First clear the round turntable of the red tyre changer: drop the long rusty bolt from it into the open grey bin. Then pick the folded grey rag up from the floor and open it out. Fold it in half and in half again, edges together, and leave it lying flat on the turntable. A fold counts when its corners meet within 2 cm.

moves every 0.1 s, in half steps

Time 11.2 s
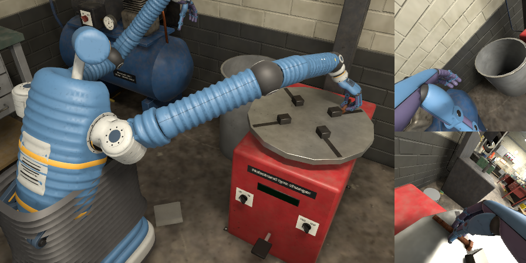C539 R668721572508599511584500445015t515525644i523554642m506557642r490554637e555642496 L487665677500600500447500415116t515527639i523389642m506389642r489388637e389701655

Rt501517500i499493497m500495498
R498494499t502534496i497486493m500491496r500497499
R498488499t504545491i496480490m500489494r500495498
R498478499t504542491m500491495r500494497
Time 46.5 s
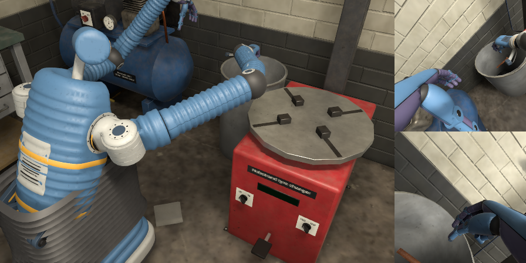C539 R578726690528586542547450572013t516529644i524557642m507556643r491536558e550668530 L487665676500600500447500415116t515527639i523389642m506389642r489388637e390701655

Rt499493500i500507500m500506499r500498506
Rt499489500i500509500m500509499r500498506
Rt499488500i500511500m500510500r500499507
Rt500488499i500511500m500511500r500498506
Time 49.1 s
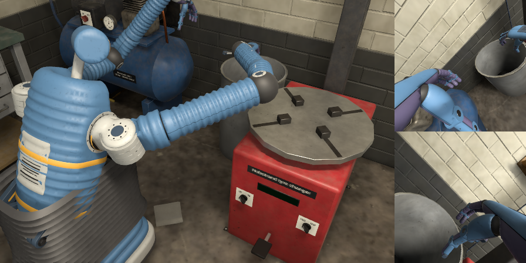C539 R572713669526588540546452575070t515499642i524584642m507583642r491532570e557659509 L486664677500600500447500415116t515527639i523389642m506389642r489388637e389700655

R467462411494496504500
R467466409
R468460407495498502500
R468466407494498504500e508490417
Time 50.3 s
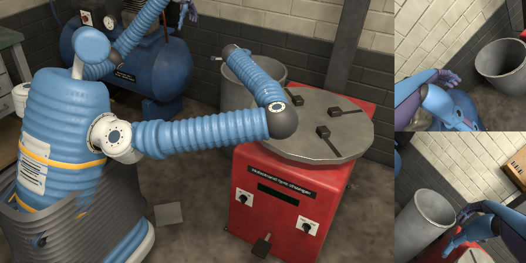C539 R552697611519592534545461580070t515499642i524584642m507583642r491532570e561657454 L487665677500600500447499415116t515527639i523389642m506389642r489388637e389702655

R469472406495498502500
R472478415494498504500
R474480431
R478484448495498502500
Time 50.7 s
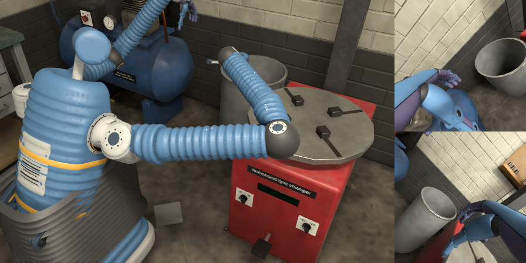C539 R547693594517593531544464582070t515499642i524584642m507583642r491532570e559662438 L486665677500600500447500415116t515527639i523389642m506389642r489388637e389702655

R485490462
R491494479
hold
hold
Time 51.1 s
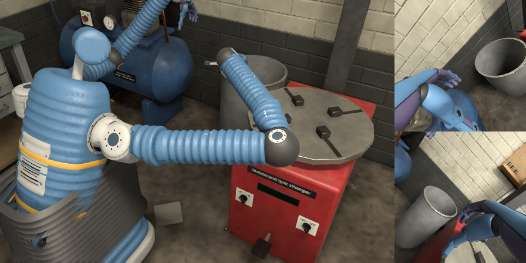C539 R545692588517594530544466583070t515499642i524584642m507583642r491532570e558664434 L487665676500600500447500415116t515527639i523389642m506389642r489388637e389702655

hold
R498496499
hold
R499496497
R501496496
R503496493
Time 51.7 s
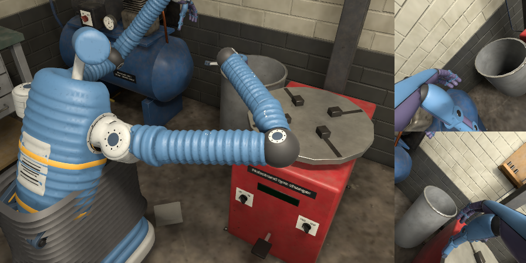C539 R545692588516594530544466583070t515499642i524584642m507583642r491532570e558664433 L487665677500600500447500415116t515527639i523389642m506389642r489388637e389702655

R504494491500502500500
R504494491
R504494489499504497500e498496495
R507494488e497494492
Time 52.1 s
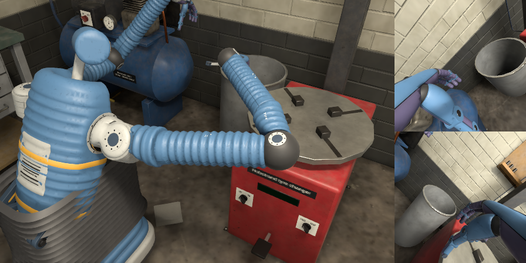C539 R547692586517594530545466582070t515499642i524584642m507583642r491532570e557664432 L487665677500600500447499415116t515527639i523389642m506389642r489388637e389702655

R508494486498504499500e496496490
R509496482e494500487
R509498482498504499500e496504483
R510488480501504498500e495500485
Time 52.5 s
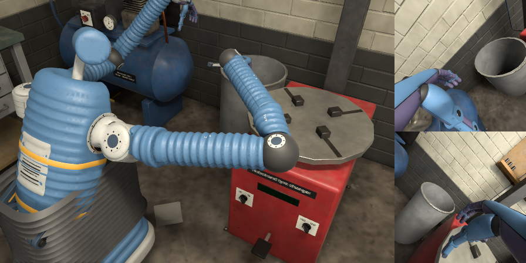C539 R549692583518594528547466581070t515499642i524584642m507583642r491532570e556664429 L487665677500600500447499415116t515527639i523389642m506389642r489388637e389702655

R508494480500504500500e495500485
R511496478498504499500e493500484
R512500477498506499500e493504484
R512496477500506500500e494508483
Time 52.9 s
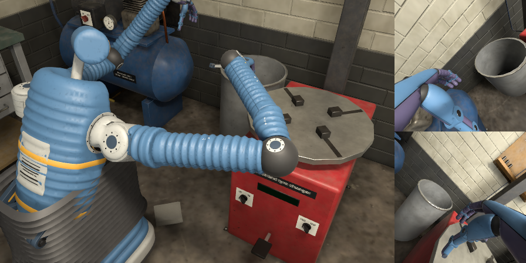C539 R552692578519594527550467580070t515499642i524584642m507583642r491532570e555665425 L487666677499600499447499415116t515527639i523389642m506389642r489388637e389702655

R512490475500506500500e493504480
R510494474498506499500e492504482
R512502475497506501500e492510482
R512498475499506502500e493512480
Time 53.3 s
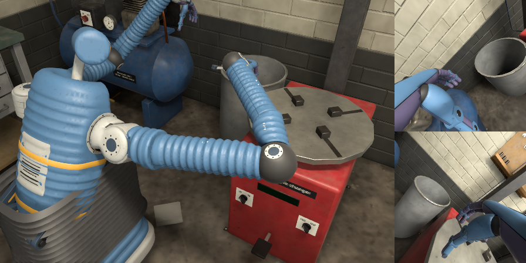C539 R555693573520595526553468578070t515499642i524584642m507583642r491532570e553667420 L487667677499600499447499415116t515527639i523389642m506389642r489388637e390703655

R511490472e492508477
R507496473499504502500e493508480
R508506475499506502500e494514483
R510506476499506502500e494518483
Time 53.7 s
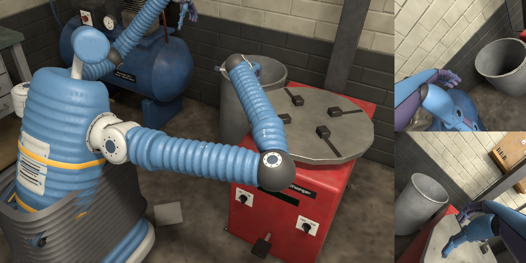C539 R558693568519595525557468576070t515499642i524584642m507583642r491532570e552670415 L487666677499600500447499415116t515527639i523389642m506389642r489388637e389702655

R508498475499506502500e494516483
R503500475499504504500e494516483
R503506477499504504500e495520485
R502504479499504502500e495520485
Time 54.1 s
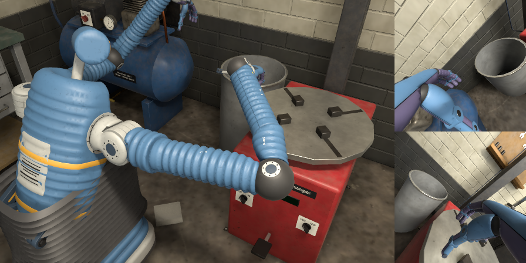C539 R559694563518595524560470574070t515499642i524584642m507583642r491532570e550674412 L487666677499600500447499415116t515527639i523389642m506389642r489388637e389702655

R501502481499504502500e496518488
R500506483500502504500e496522490
R498506484500502504500e497522492
R495504485500502504500e499522493
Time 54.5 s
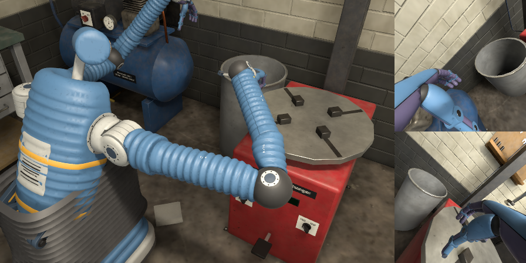C539 R560696559516596524562471573070t515499642i524584642m507583642r491532570e550680409 L487665677500600500447500415116t515527639i523389642m506389642r489388637e389702655

R494508489e499522497
R492510493500500504500
R491510494500500504500
R489508496500500504500
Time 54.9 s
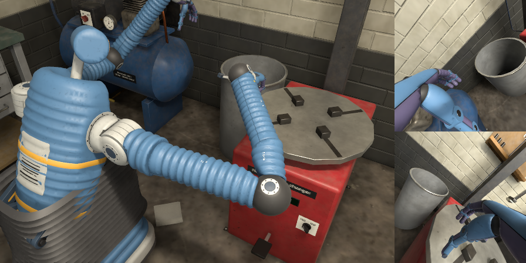C539 R558699558513596524563473573070t515499642i524584642m507583642r491532570e550686409 L487666677499600500447499415116t515527639i523389642m506389642r489388637e389702655

R486504498499498504500e502518505 Le502500501
R484506502499498504500
R481504503500496504500e504524510
R479502504500496504500e508536518
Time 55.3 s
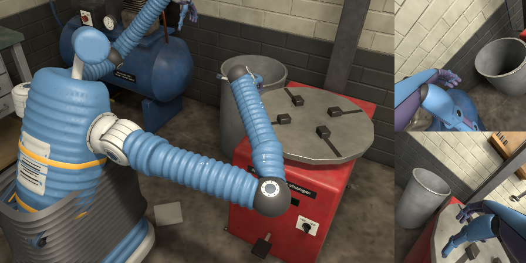C539 R556700558510596524563475573070t515499642i524584642m507583642r491532570e550690410 L486665677500600500447499415116t515527639i523389642m506389642r489388637e389701655

R478508506500496504500e509536521
R478506511499496504500e510524519
R478504513499496504500e511526522
R476496512499494502500e511522522
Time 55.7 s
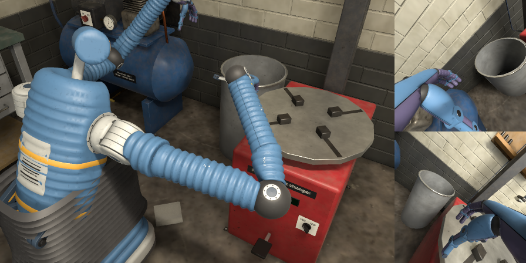C539 R552702560507597524562477575070t515499642i524584642m507583642r491532570e552695413 L487665677500600500447500415116t515527639i523389642m506389642r489388637e389701655

R475504514499494502500e510524523
R476504516499494502500e511526526 L499504502
R474494516499494502500e511516526
R471498514499494502500e511514526
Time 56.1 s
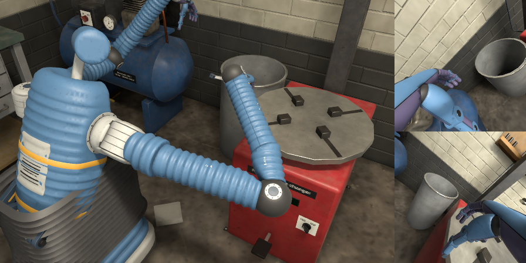C539 R547703563504597523559479578070t515499642i524584642m507583642r491532570e554699418 L487665676500600500447500415116t515527639i523389642m506389642r489388637e389701655

R471498519499494502500e510514528
R472496517498492499500e512512529
R472492517498492499500e510504528
R472500517498494499500e512508529
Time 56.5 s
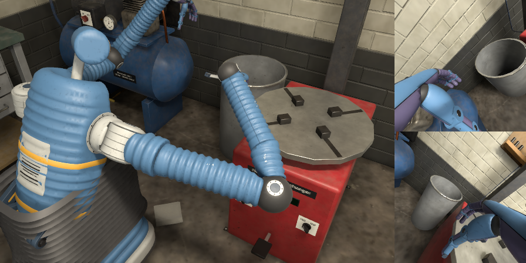C539 R541704566503597522555480581070t515499642i524584642m507583642r491532570e556701424 L487666676499600500447499415116t515527639i523389642m506389642r489388637e389702655

R474492517498494499500e510502528
R472494515498492499500e510502528
R474492517498492499500e508498527
R474496516499494497500e509500527
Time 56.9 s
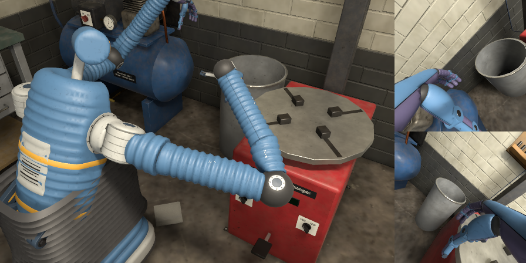C539 R536703570502598521550481584070t515499642i524584642m507583642r491532570e559701430 L487666676499600500447499415116t515527639i523389642m506389642r489388637e389702655

R475490514499494497500e509496525
R474492511497494497500e509498525
R477492514496494499500e509498527
R478486513499494497500e506490522
